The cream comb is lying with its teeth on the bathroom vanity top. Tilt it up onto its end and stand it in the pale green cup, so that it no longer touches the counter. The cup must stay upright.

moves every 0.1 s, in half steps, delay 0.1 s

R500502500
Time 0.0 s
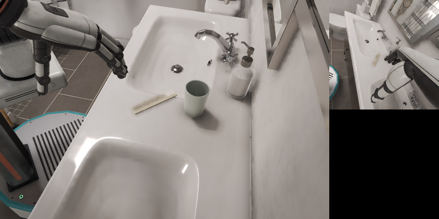C548 R455594359500600500584500554136t521485675i530648677m506649678r482650673l460647646e378530426

Ri499500500m500498500
Ri497500500m500473498r500485502l500497502
Ri494500500m501437479r501441491l502469509
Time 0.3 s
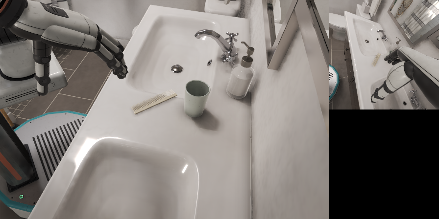C548 R455594359500600500584500554136t521485675i529648677m506648678r482649673l460647646e379530425

Ri493500499m502422446r502416458l509424494
Rm503444439r503428424l511413455
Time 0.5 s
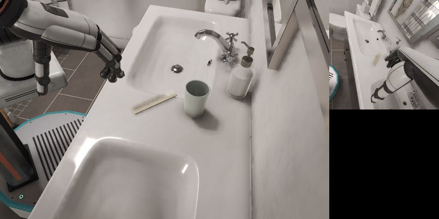C548 R455594359500600500584500554119t521485675i525648677m506601667r483609671l461627653e379530425

Rm502476456r501467433l506445432
Rm501495483r501494464l502484451
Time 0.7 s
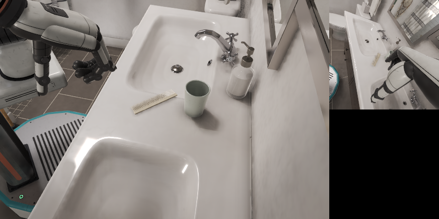C548 R455594358500600500584500554098t521484675i522644678m508564621r485557615l469558623e379530425

Rm500498491l501501481
Ri499501500m500500493r501500498l501501494
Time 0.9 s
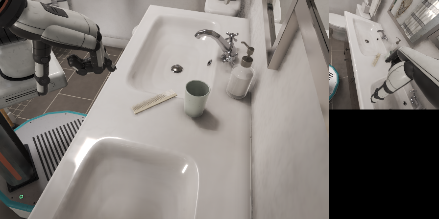C548 R455594359500600500584500554097t521484675i522643678m509562612r485557596l469555590e378530426

R507508508500508500500t500505501i499498500l501501495
R518518517500520500500i500497500l500501496
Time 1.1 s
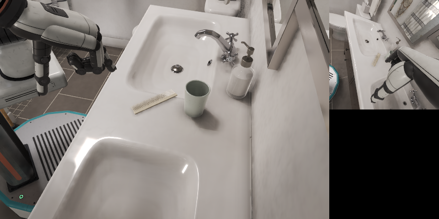C548 R455595359500600500585500553097t521484675i521644678m509562606r486557595l470555587e378530425

R531528528500532500500t500510501i500494500
R540534534499542498500i500495500
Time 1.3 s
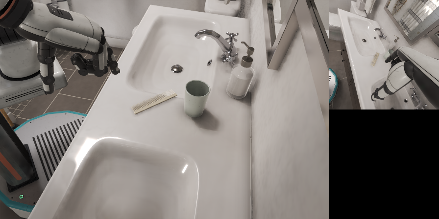C548 R458597361500600501589500545091t522489676i521640678m509562605r486557594l470555585e378529428

R542540538497550499500t500511500i500491500
R545544540497554499500t500512500i500488500
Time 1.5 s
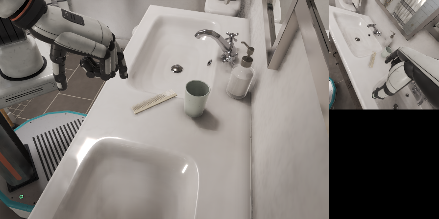C548 R462601364499600501596500530083t522495677i521636678m509562605r486557594l469555585e376528432

R547548542498558497500t500512500i500488500
R542548538497556495500t500512500i500488500
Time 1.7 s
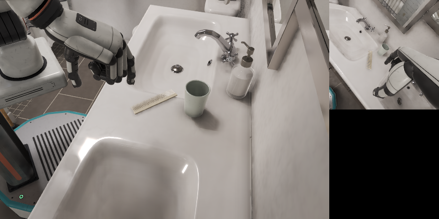C548 R467606369498600501600502509070t522503677i521628678m509562605r486557594l469555585e373527438

R537546534497552495500t500512500i500488500
R534542529496546498500t500511500i500488496
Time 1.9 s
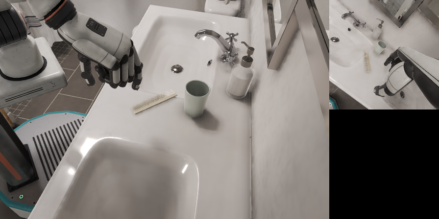C548 R472611372499600501599501488060t522510677i521621678m509562605r486557594l469555585e369527442

R529538525496542498500t500509498i500491494
R526538524496540498500t500509492i500494492
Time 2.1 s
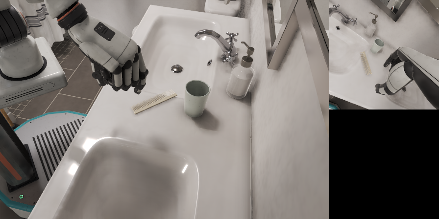C548 R475615375499600501596501472048t522517677i521612676m509562605r486557594l469555585e367527444

R521536520498536497500t500510485i501492485
R519532516499532498500t500507486i500496491
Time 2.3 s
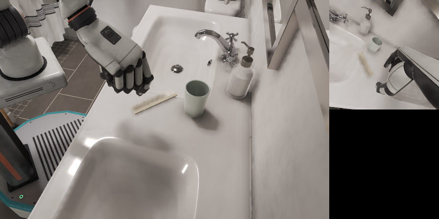C548 R478619377499600501591501458040t522524672i522608670m509562605r486557594l469555585e366527445

R519532516497532499500i501497491
R518536515497534499500t502508491i502493494
